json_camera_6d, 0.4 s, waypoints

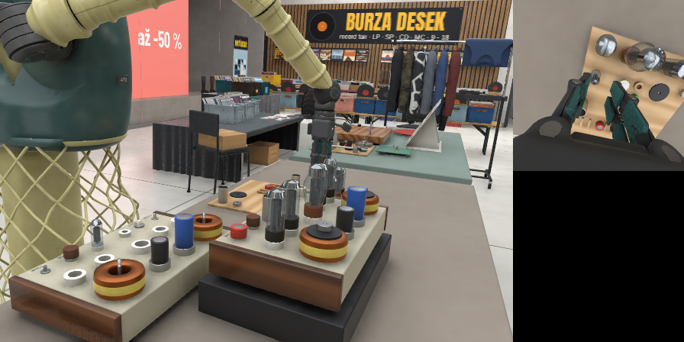R 209 -23 1320, -5 97 24, -42 20 -88, 35. Base. Camera 409, 4 -97 -25
{"arm": {"position": [0.209, -0.023, 1.320], "rotation": [0.906, 0.145, -0.398, -0.421, 0.203, -0.884], "gripper": 0.035}, "base": [0.000, 0.000, 0.000]}

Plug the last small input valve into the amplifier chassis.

{"arm": {"position": [0.213, -0.011, 1.329], "rotation": [0.908, 0.137, -0.395, -0.416, 0.207, -0.885], "gripper": 0.035}, "base": [0.000, 0.000, 0.000]}
